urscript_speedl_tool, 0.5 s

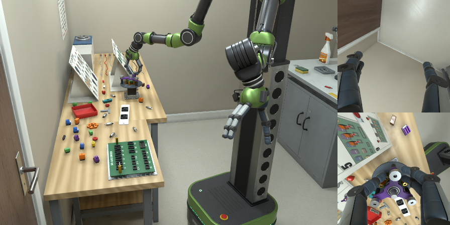R -222 705 2073, 7 100 -2, 98 -7 -20, 32, tips 0 -25 145, 12 25 147, -12 24 147. L 233 473 826, -15 88 -46, 87 33 35, 126, tips 0 75 145, 12 -74 147, -12 -74 147. Base. Camera 1654, 0 43 90, 100 -1 0

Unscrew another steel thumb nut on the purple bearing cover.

speedl(in_tool([-0.001, 0.001, -0.001, 0.00, 0.00, 0.00]), a=5) # right
rq_move(247) # right
set_thumb([0.000, 0.011, 0.000]) # right
set_index([0.000, -0.003, -0.001]) # right
set_middle([0.000, -0.016, 0.000]) # right
speedl(in_tool([0.000, -0.001, 0.000, 0.00, 0.00, 0.00]), a=5) # left
rq_move(0) # left
set_thumb([0.000, 0.000, 0.000]) # left
set_index([0.000, 0.000, 0.000]) # left
set_middle([0.000, 0.000, 0.000]) # left
set_base([0.000, 0.000, 0.000])
